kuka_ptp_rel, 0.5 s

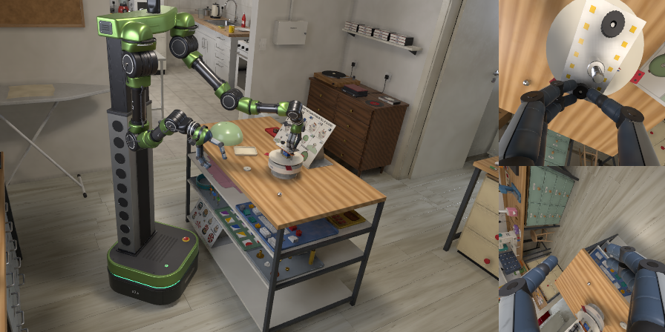R joints 27 -10 141 26 -55 154, 505 -361 325, 62 -12 -78, -78 -1 -62, 72, tips 0 -45 145, 12 44 147, -12 44 147. L joints -3 45 53 -33 -87 -110, 737 235 184, -3 -8 -100, 37 93 -8, 13, tips 0 16 145, 12 -16 146, -12 -14 146. Torso joints 717. Base. Camera 1009 -1755 1093, -22 86 -47, 95 29 9

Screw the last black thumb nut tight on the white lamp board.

R: PTP_REL {A1 -0.01, A2 -0.07, A3 0.10, A4 -0.01, A5 0.00, A6 0.01}
R: GRIP(72.7)
L: PTP_REL {A1 2.95, A2 -4.15, A3 7.56, A4 22.43, A5 11.52, A6 -44.39}
L: GRIP(0.0)
L: SET_thumb({thumb_x 0.0, thumb_y -1.0, thumb_z -1.0})
L: SET_middle({middle_x 0.0, middle_y 1.0, middle_z -0.5})
